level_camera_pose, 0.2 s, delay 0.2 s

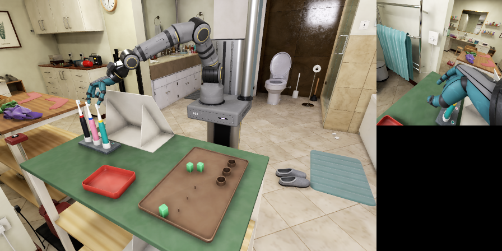R -378 232 729, -23 82 -52, -94 -4 35, 21, tips 13 16 104, 12 63 106, 5 36 62. Base. Camera 507, -2 43 90, 100 4 0
R405558432477582448406496535021t500500500i500500500m500500500 B500500500

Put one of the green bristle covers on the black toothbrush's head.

R421564409497583444400497501021
